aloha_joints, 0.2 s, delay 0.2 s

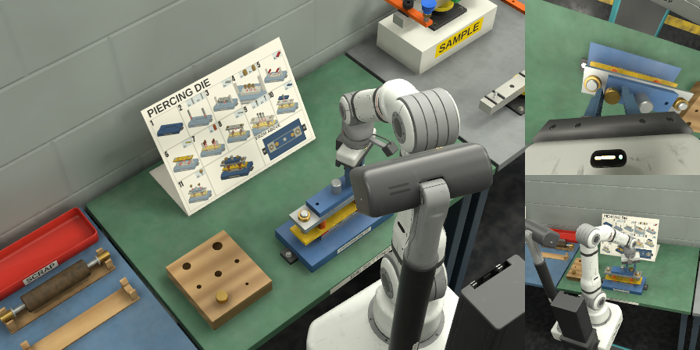R joints 18 2 133 0 45 138, 383 -102 153, 0 0 -100, -42 91 0, 34. Torso joints 466. Base. Camera -519 674 1556, 56 -33 -76, -55 -83 -5
[0.307, 0.038, 2.328, 0.001, 0.778, 2.403, 0.30, 0.466, 0.000, 0.000, 0.000]

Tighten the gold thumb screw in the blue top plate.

[0.305, 0.037, 2.326, -0.003, 0.779, 1.447, 0.30, 0.466, 0.000, 0.000, 0.000]
